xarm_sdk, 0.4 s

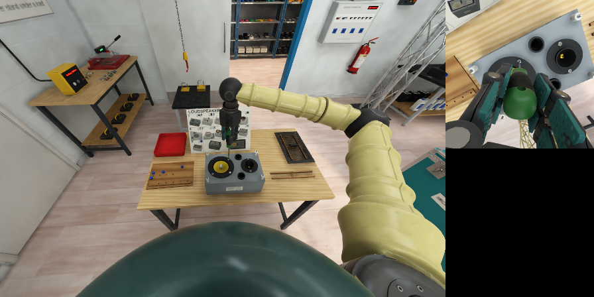R 640 -85 314, 0 -1 -100, -71 -71 1, 31. Base. Head -5 48. Camera 128 -8 805, 67 -6 -74, -9 -100 0
arm.set_servo_cartesian([640.1, -85.3, 313.7, 179.3, -0.4, -44.9])
arm.set_gripper_position(232)
base.move(0.0, 0.0, 0.0)
head.move(-5.0, 48.1)

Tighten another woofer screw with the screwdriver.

arm.set_servo_cartesian([639.0, -85.2, 311.4, 179.8, -0.1, -87.7])
arm.set_gripper_position(0)
head.move(-4.9, 48.0)
